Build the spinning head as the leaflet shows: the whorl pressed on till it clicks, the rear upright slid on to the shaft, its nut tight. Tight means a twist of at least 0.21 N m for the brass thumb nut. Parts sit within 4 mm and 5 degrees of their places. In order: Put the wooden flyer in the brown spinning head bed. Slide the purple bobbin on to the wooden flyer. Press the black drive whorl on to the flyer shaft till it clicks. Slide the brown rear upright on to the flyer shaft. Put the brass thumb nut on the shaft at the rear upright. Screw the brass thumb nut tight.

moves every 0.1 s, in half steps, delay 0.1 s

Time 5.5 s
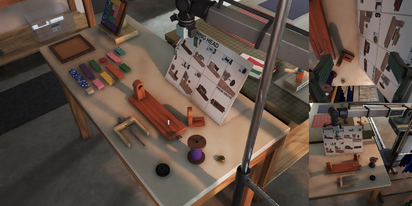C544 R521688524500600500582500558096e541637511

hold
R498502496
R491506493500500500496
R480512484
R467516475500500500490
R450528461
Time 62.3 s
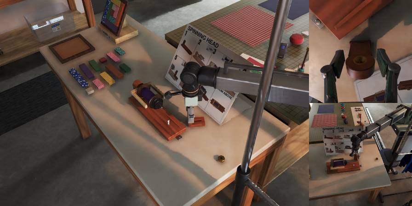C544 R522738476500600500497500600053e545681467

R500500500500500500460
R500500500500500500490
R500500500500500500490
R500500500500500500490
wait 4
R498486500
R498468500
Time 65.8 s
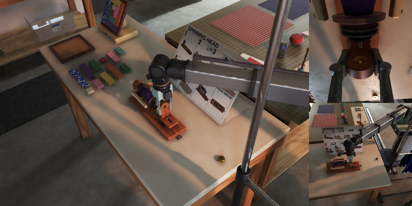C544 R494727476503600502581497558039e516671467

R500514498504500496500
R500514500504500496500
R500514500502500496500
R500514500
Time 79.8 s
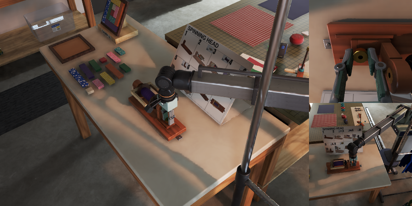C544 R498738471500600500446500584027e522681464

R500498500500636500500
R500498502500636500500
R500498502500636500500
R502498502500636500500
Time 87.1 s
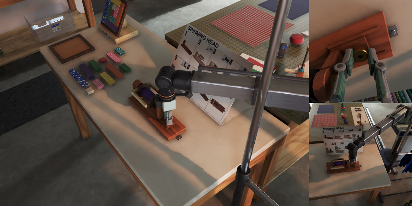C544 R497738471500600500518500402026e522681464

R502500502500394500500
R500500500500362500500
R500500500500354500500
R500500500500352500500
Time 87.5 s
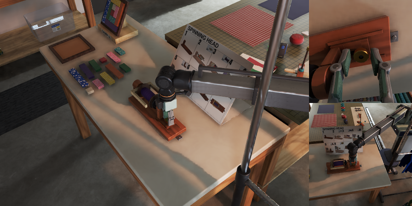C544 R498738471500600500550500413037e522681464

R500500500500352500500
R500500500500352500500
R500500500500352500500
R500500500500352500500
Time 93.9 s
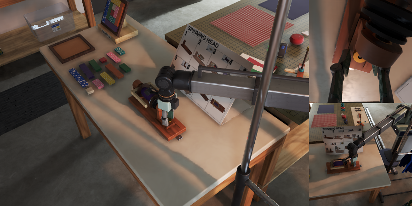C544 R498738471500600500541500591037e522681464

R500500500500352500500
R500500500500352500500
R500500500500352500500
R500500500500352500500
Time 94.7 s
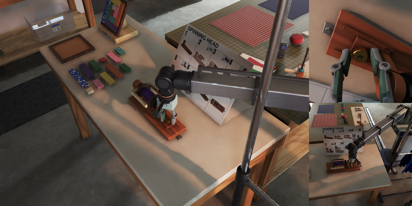C544 R498738471500600500405500531037e521681464

R502500500500400502500
R502500500500444502500
hold
hold
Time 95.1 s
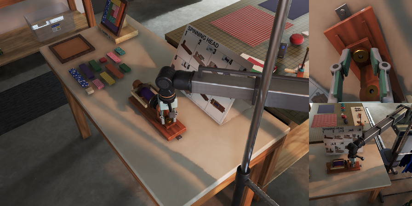C544 R498738471500600500402499478037e522681464

hold
hold
R500500500500546500477
R498500500500594500500
R498500500500632500500
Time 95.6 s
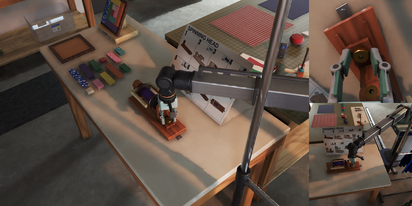C544 R498738471499600500402499481037e522681464

R500500500500644500500
R500500500500646500500
R500500500500648500500
R500500500498648500500
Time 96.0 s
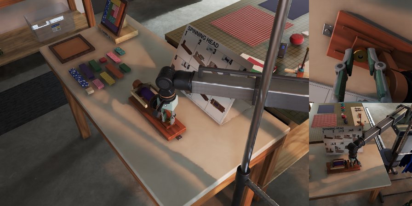C544 R498738471499600500416499554026e522681463

R500500500498648500500
R500500500498648500500
R500500500500648500500
R498500502500648500500
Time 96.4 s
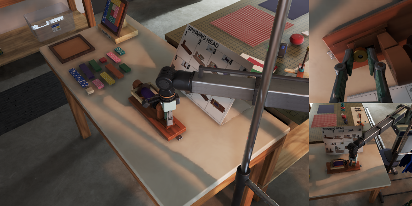C544 R498738471499600500484500599026e522681463

R498500502498648500500
R498500502498648500500
R500500502498648500500
R500500500500648500500
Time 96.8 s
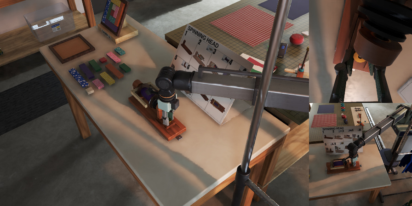C544 R498738471500600500562500578026e522681463

R500500500500648500500
R500500500500648500500
R500502500500648500500
R500500502500648500500
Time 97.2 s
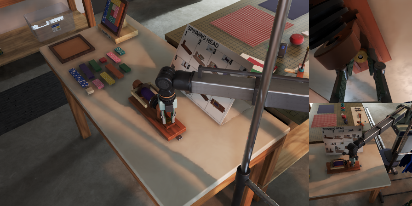C544 R498738471500600500600500506025e522681463

R500500502500648500500
R500500502500648500500
R500500502500648500500
R500500502500648500500
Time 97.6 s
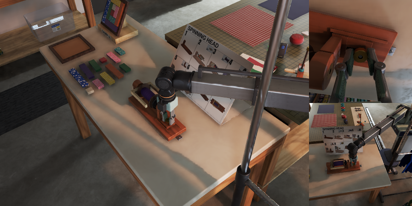C544 R498739471500600500571500430025e522681463

R498500502500634500514
R500502502500556500512
R500502502500466500500
R500502500500394500500
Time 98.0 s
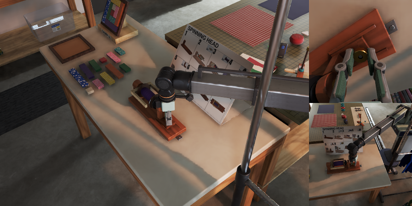C544 R498739471500600500507500400027e522681463

R500500498500362500500
R500500498500354500500
R500500500500352500500
R500500500500352500500
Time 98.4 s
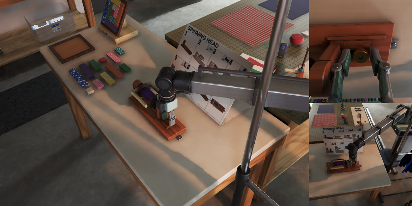C544 R498739471500600500567500425037e522682463

R500500500500352500500
R500500500500352500500
R500500500500352500500
R500500500500352500500
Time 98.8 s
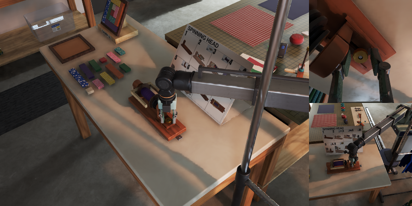C544 R498739471500600500600500500037e522682463

R500500500500352500500
R500500500500352500500
R500500500500352500500
R500500500500352500500
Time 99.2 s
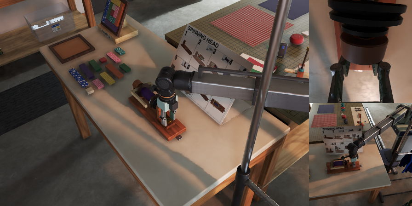C544 R498739471500600500567500574037e522682464

R500500500502352500500
R500500500502352500500
R500500500502352500500
R500498500500352500500
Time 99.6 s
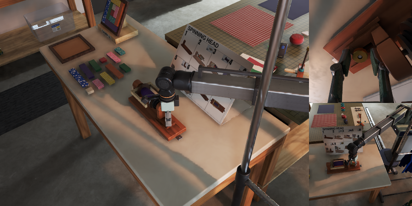C544 R498739471500600500490500599037e522682464

R500498500500352500500
R500498500500352500500
R500500500500354500500
R500500500500354500500
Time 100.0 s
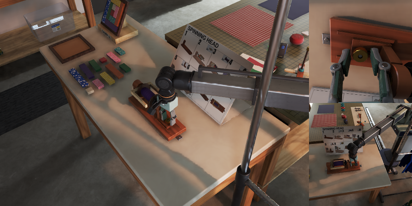C544 R498739471500600500419500559037e522681464

R500502500500360500500
R500502500500398500500
hold
R500500500500480500500
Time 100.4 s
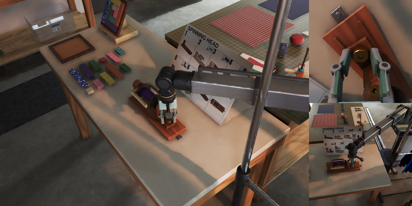C544 R498739471500600500401500486037e522681464

hold
hold
hold
R500500500500546500477
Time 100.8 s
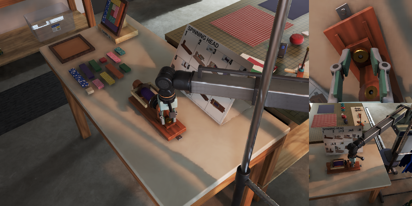C544 R498739471500600500403500477037e522681464

R500500500500592500500
R500500498500630500500
R500500498500644500500
R502500498500648500500
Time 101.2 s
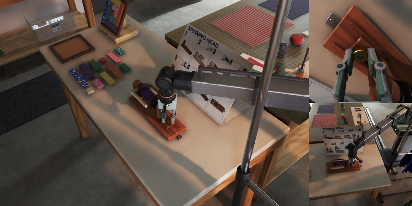C544 R498739471500600500403500526025e522681464

R502500498500648500500
R502500498500648500500
R500500500500648500500
R500500500500648500500
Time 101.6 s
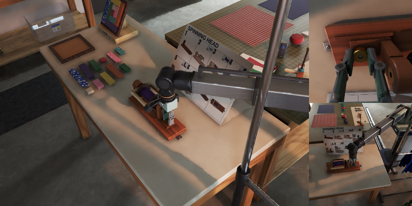C544 R498739471500600500454500589025e522681463

R500500500500648500500
R500500500500648500500
R500500500500648500500
R500500502500648500500
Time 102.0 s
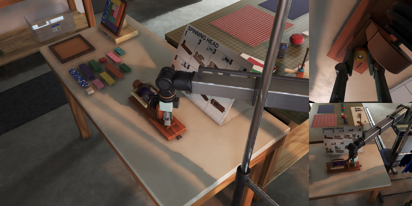C544 R498739471500600500535500594025e522682463

R500502502500648500500
R500500502500648500500
R500500502500648500500
R500500502500648500500
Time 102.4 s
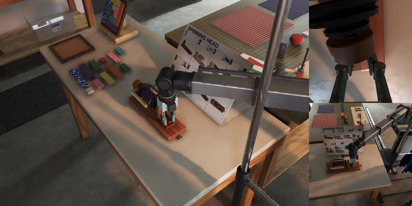C544 R498739470500600500593500536025e522682463

R500500502500648500500
R500500502500648500500
R500500502500648502500
R500500502500648502500
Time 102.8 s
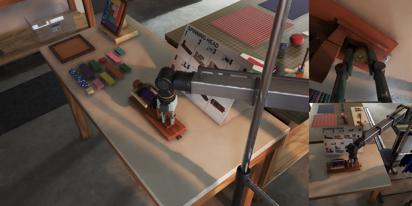C544 R498739470500600500589500455025e521682463

R502500502500648502500
R502500502500648502500
R502500502500634500515
R502500502500556500512
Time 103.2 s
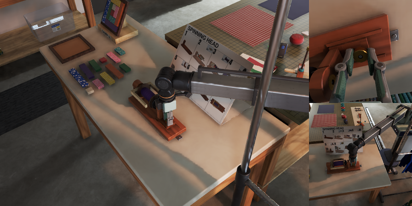C544 R497739471500600500527500404025e522682463

R502500502500466500500
R500500500500396500500
R500500500500366500500
R500500500500356500500
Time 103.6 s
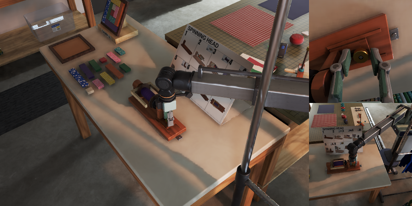C544 R498739471500600500540500408037e522682464

R500500500500354500500
R500500500500354500500
R498500500500354500500
R498500500500354500500
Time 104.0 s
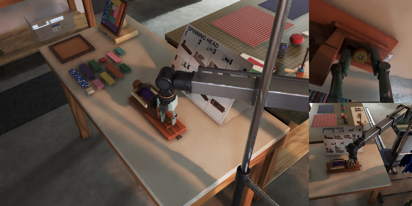C544 R498739471500600500597500477037e522682463

R498500498500354500500
R500500500500354500500
R500500500500354500500
R502500500500354500500
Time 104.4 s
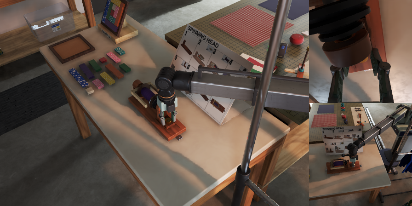C544 R498739471500600500588500547037e522682463

R500500500500354500500
R500500500500354500500
R500502500500354500500
R500502500500354500500
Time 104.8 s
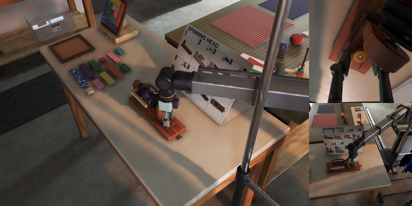C544 R498739471500600500525500597037e522682463

R500500500500354500500
R500500500500354500500
R500500500500354500500
R500500500500354500500
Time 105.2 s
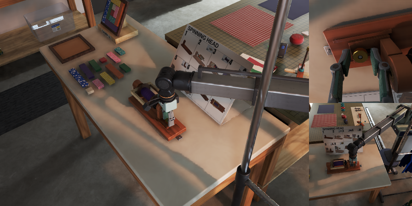C544 R498739471500600500446500584037e522682464

R500500500500354500500
R500498500500354500500
R500498500500362500500
R500498500500400500500
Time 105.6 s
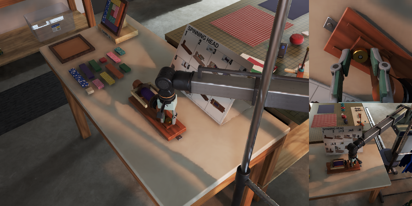C544 R498739471500600500401500517037e522682464

R502500500500444502500
hold
hold
hold
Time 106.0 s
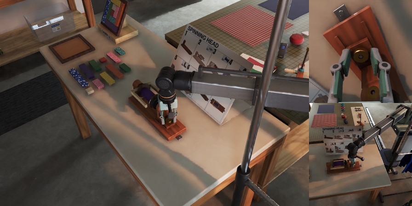C544 R498739471499600500401499483037e522682464

hold
R498500500500548500477
R498500500500594498500
R498500500500632498500
R500500500500644500500
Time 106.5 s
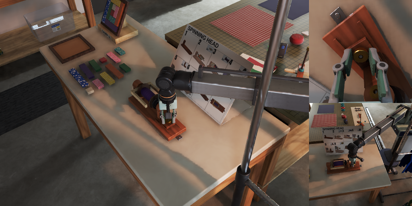C544 R498739471499600500400499503026e522682464

R500500500500646500500
R500500500500648500500
R500500500500648500500
R500502500500644500500
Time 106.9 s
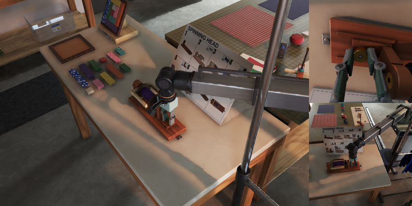C544 R498739471500600500434500575025e522682464

R500502500500620500500
R500502500500594500500
R500502502500574500500
R500502502500564500500
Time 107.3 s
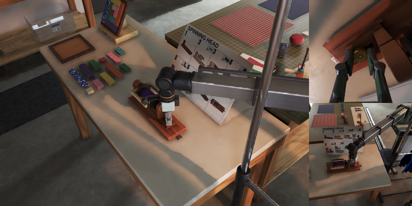C544 R498739471500600500499500600025e522682463

R500502502500562500500
R500502500500560500500
R498502500500562500500
R498502500500560500500
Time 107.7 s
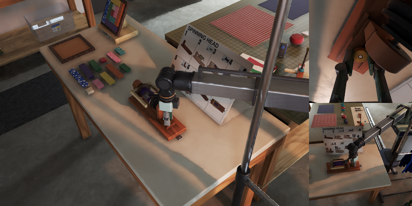C544 R498739471500600500535500594025e522682463

R498502502500562500500
R498500502500560500500
R498500502500560500500
R500500502500560500500
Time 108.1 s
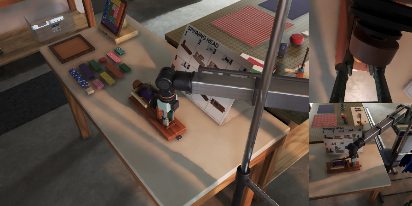C544 R498739471500600500565500576025e522682463

R500500502500560500500
R500500502500562500500
R500500502500562500500
R500500502500562500500
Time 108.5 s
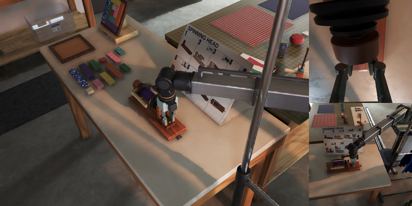C544 R498739471500600500587500550025e522682463

R500500502500560500500
R500500502500560500500
R500500502500560500500
R500500502500560500500
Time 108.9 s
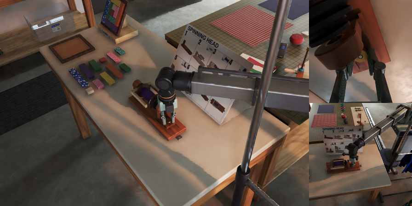C544 R498739471500600500598500518025e522682463

R500500502500562500500
R500500502500560500500
R500500502500550500500
R500500500500492500500
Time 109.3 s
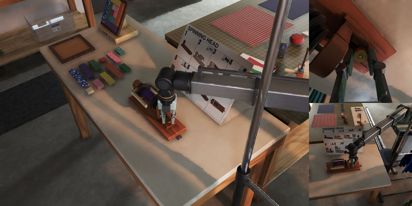C544 R498739470500600500599500484025e522682463

hold
hold
hold
hold
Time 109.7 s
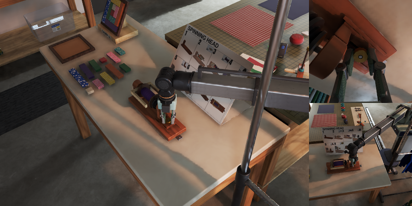C544 R498739471500600500599500485025e522682463

R500500500500498500515
R500500500500498500513
hold
hold
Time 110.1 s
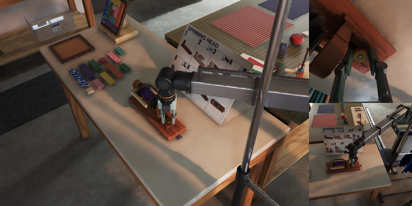C544 R498739471500600500599500487038e522682463

R500498500
R500486500
R502470500
R502446500
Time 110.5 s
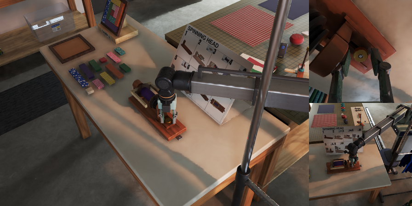C544 R498738471500600500599500487038e522681463

R504424498500500500505
R511402491
R522392484500500500510
R545400471
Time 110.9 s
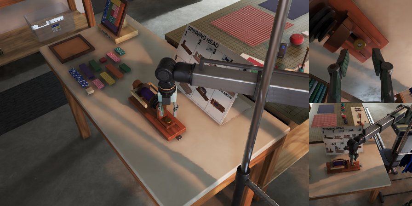C544 R499725470500600500599500487046e522672463

R566418459500500500507
R587442447
R600458440500500500507
R610468437
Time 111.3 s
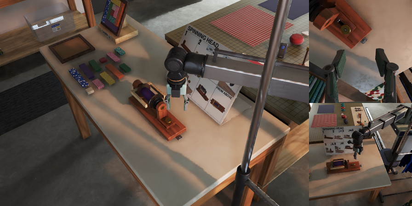C544 R510712463500600500599500487059e531659457

R612472438500500500505
R601474444
R586478451
R562484462
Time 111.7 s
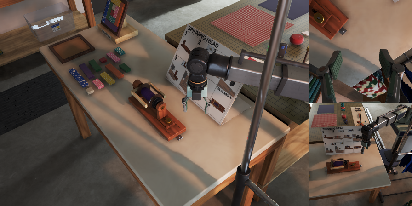C544 R527707453500600501599500487068e550655448

R544488473
R525494485
R511498493500500498505
hold
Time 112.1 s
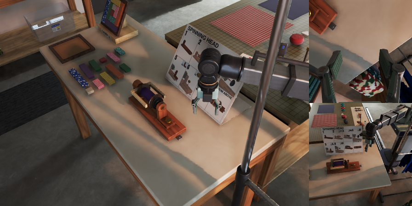C544 R534705449500600500599500487068e559653443

hold
hold
R500500502500500500497
hold
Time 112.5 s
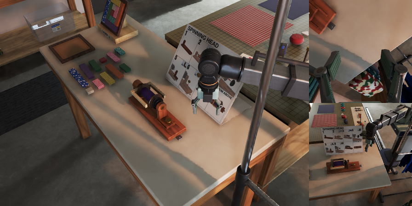C544 R535705449500600500599500487073e558653443

hold
R500500500
hold
hold
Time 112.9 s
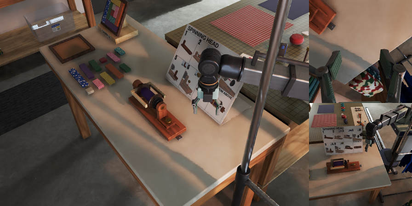C544 R535705449500600500599500487070e558653443

hold
hold
hold
hold
